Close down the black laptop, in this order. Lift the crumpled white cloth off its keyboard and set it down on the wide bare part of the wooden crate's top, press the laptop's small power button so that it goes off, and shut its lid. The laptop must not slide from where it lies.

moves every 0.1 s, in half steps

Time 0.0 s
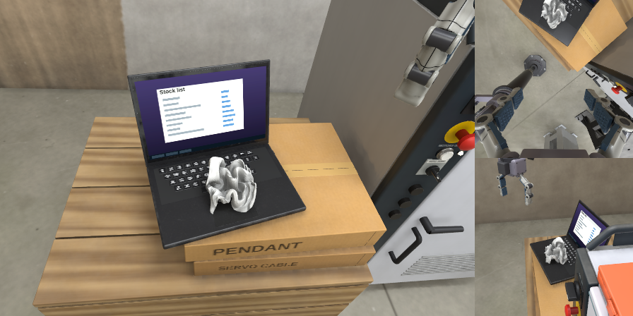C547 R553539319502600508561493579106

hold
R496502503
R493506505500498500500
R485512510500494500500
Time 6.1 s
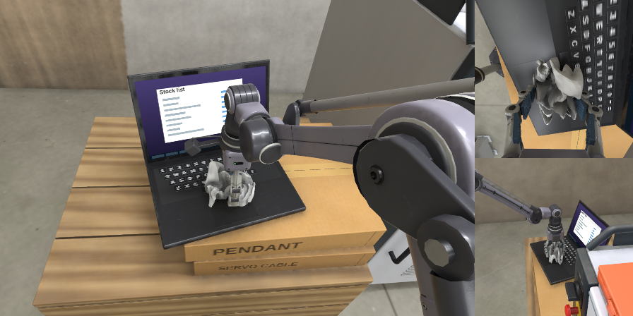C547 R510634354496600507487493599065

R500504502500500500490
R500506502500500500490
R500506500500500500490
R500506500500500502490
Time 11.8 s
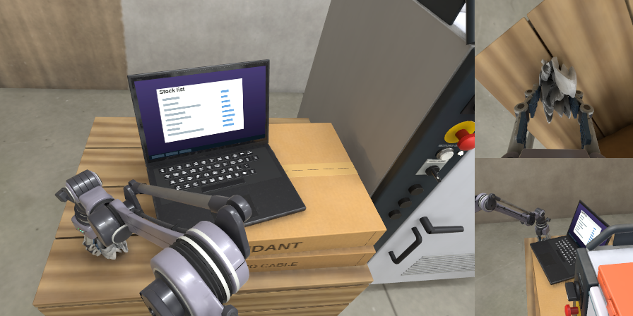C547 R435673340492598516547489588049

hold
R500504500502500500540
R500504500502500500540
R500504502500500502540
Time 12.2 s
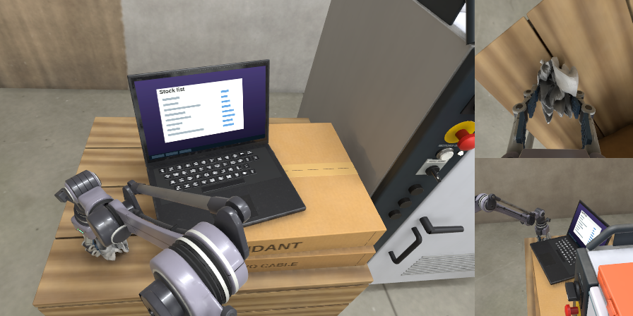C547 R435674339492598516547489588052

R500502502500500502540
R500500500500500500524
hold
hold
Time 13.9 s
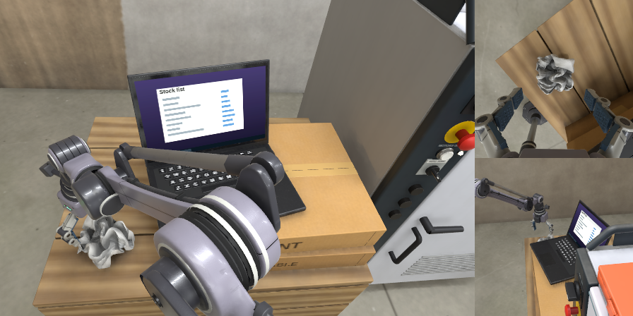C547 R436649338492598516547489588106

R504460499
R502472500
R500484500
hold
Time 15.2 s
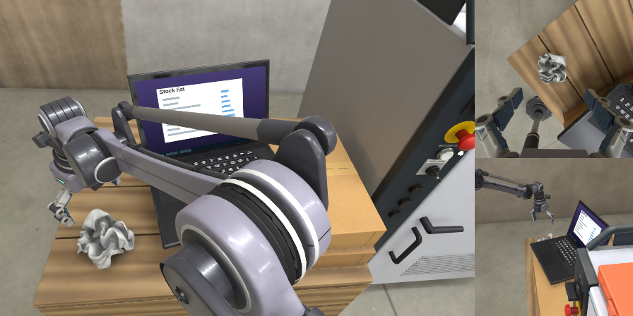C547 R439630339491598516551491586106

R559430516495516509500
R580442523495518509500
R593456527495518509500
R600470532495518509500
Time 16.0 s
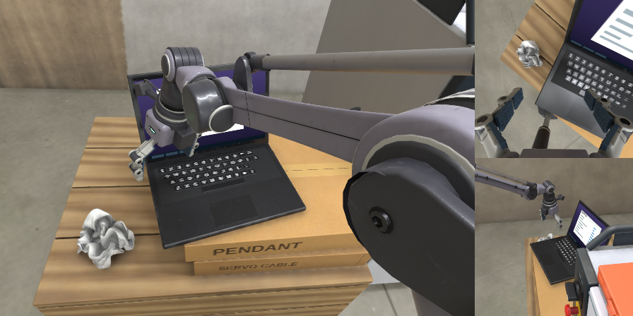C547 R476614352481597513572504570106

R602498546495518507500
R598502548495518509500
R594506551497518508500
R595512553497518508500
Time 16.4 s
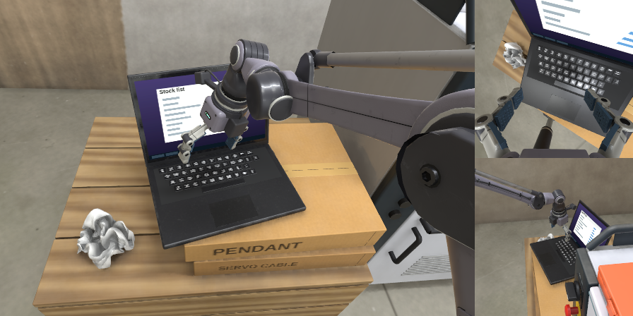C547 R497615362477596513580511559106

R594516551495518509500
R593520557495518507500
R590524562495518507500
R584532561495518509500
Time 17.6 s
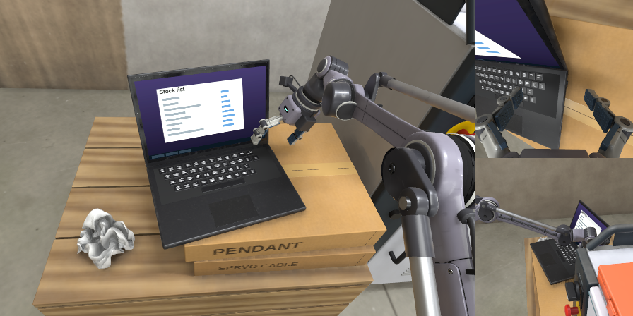C547 R534631389470594513589523540106

hold
hold
R498504500
R498508500
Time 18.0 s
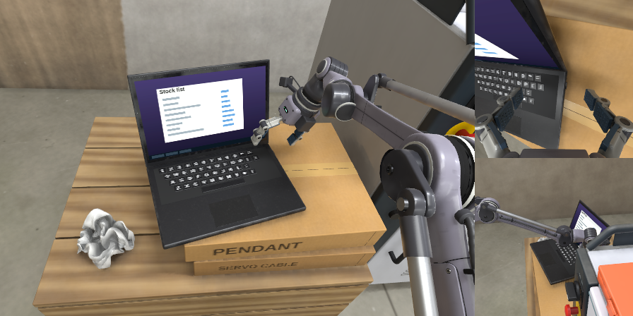C547 R534632390470594513589523540106

R496514499
R491518495
R489520496
R487518496
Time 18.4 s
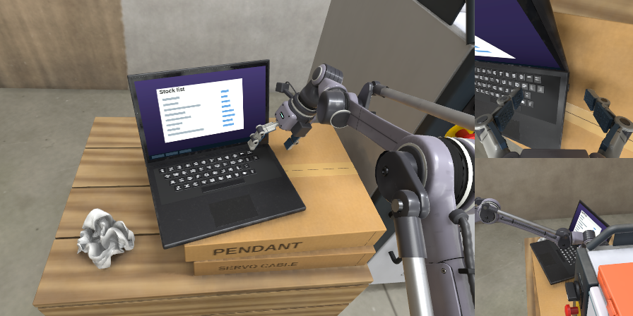C547 R533635389470594513589523540106

R487516496
R485516496
R483514494
R483512494
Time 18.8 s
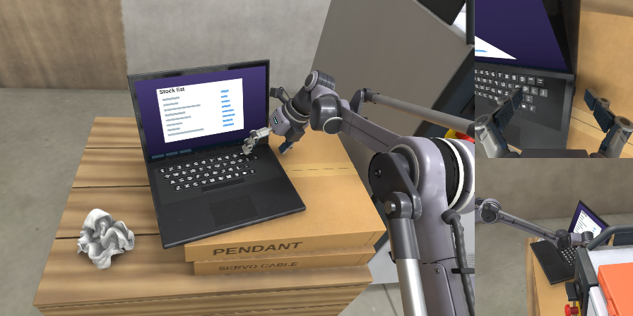C547 R529639388470594513589523540106

R487508496
R492504497
hold
hold
hold
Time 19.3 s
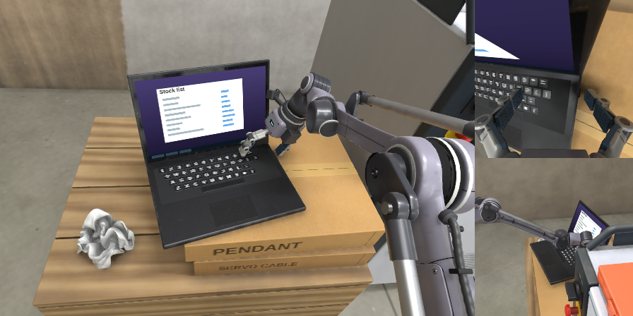C547 R528640388470594513589523540106

R496498501
R494496499
R492496497
R493498497
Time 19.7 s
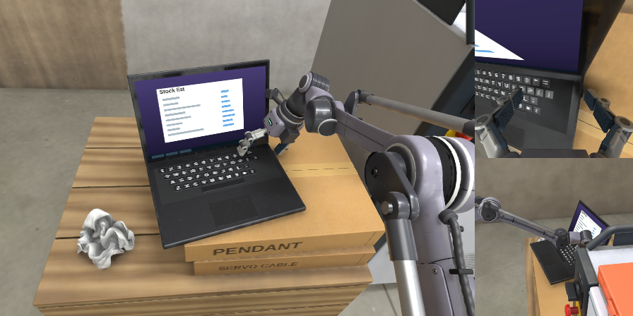C547 R527639387470594513589523540106

R493500497
R494500499
hold
R496500499
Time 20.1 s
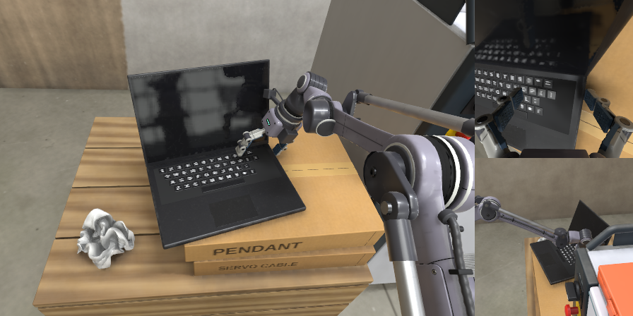C547 R526639387470595513589523539106

hold
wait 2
R504498501
R513496504
R521492507
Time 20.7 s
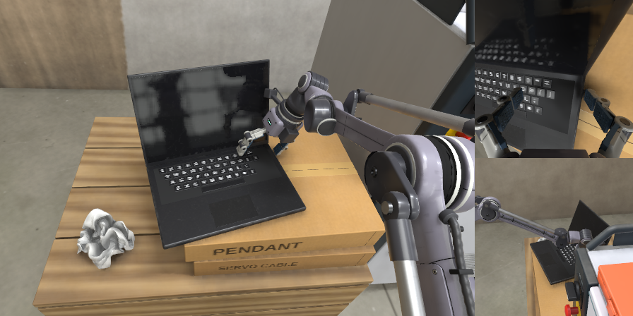C547 R526639387470595513589523540106

R525484508
R523468507504502499500
R517450506508502497500
R505434503512502496500
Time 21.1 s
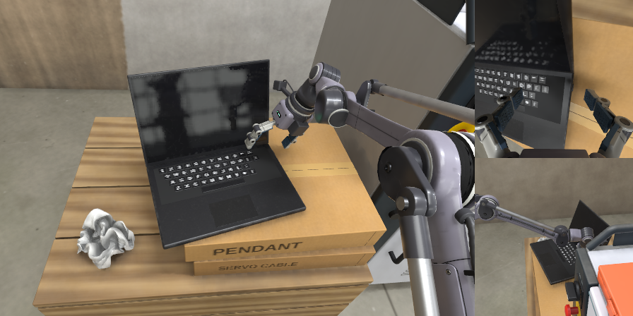C547 R531632389471594516590521539106

R492424499514504496500
R477416497515504494500
R467412499517504493500
R458408502519504493500
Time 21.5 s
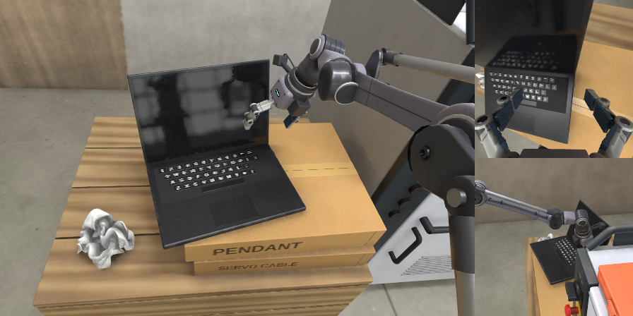C547 R527615389475593527591513539106

R449406508519506493500
R443408512519506493500
R440410517519506493500
R437418523519504495500
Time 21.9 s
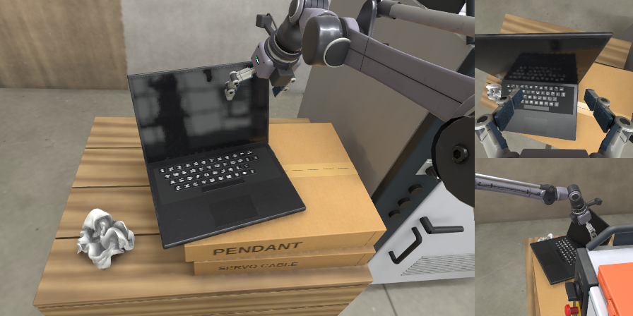C547 R515595391482590541593503536106

R433430528519504495500
R434444534518504495500
R439462541516504496500
R450482546512504496500
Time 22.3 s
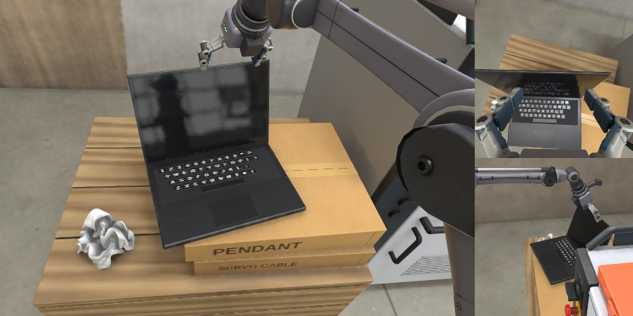C547 R503583397486585550594496534106

R460498544510502497500
R472512541
R477520536
R484524527
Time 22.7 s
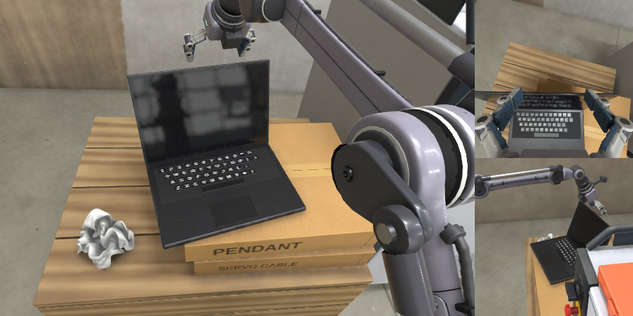C547 R495584407488583555594492532106

R489526520
R496526513
R499524506
R499520504
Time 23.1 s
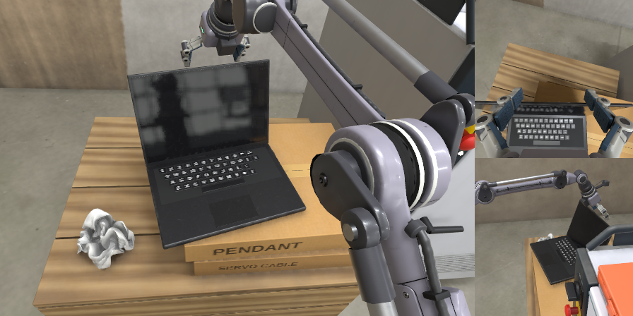C547 R493590409488583555594492532106

R499516504
hold
hold
R500500500
hold
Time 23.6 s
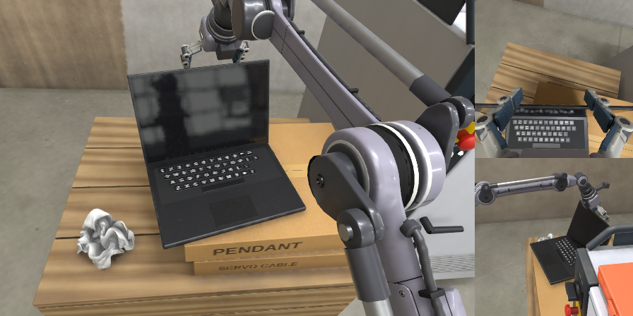C547 R493592410488583555594492532106

hold
R501504496
R505508491
R506506487498500500500
R506504487496502499500
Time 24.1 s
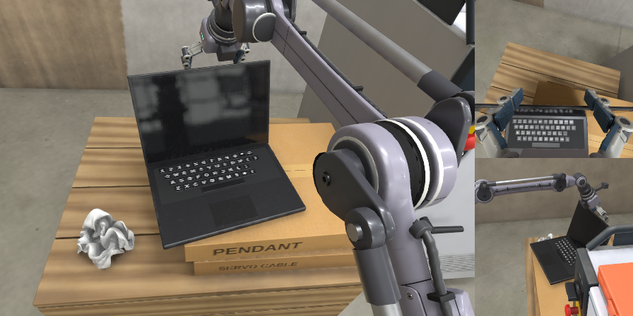C547 R493592409488582556594492532106

R508502485494502499500
R508502485
R506504489496500501500
hold
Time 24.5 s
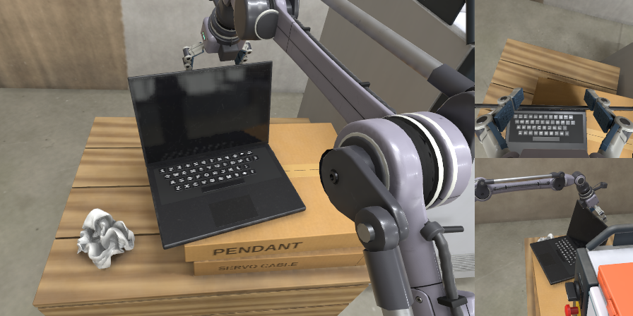C547 R494591406489584553594492533106

hold
hold
R503502492498502500500
R506500485496502499500
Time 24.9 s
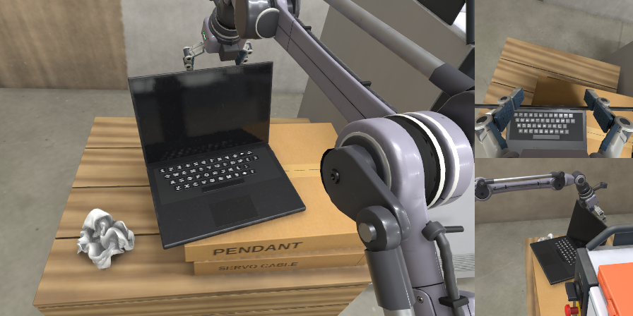C547 R495591406489584552594492533106

R507500479494500499500
R510500474494500499500
R513500468492500499500
R515500461490502497500
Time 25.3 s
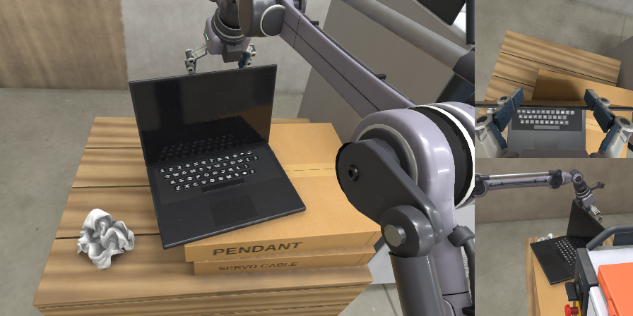C547 R497590400491587548594492533106

R516500457489502496500
R515498453489500496500
R517500449488500498500
R518502447486500498500
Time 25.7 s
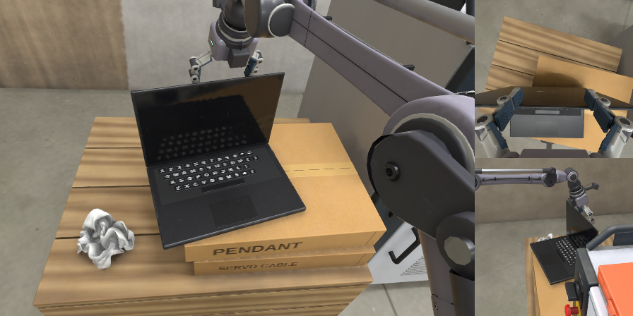C547 R500590391493591542594492534106

R520506444485500496500
R520510446485500494500
R520512446485502494500
R520514446485500496500
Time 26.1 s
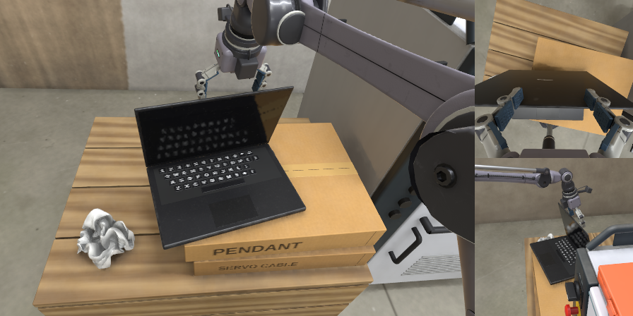C547 R504592378497595531594492534106

R519518449487500496500
R517520451492500497500
R515522453
R517526453498500498500
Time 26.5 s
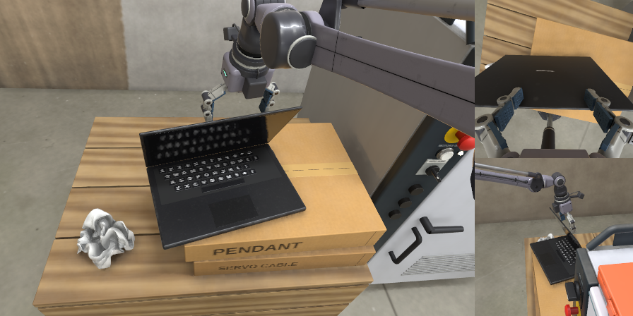C547 R507595369498596526593492535106

R516528457
R512528458
R510530460
R510534460
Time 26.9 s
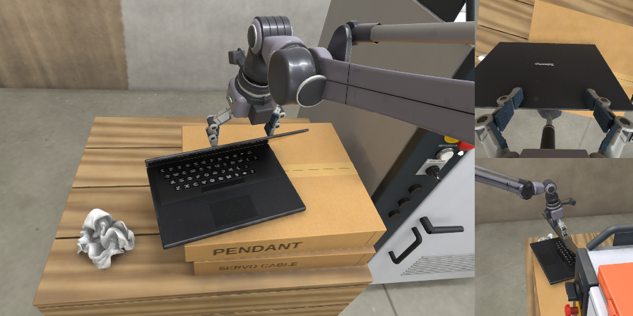C547 R511603359499597526593492535106

R511536464
R513536466
R511538468
R512540470
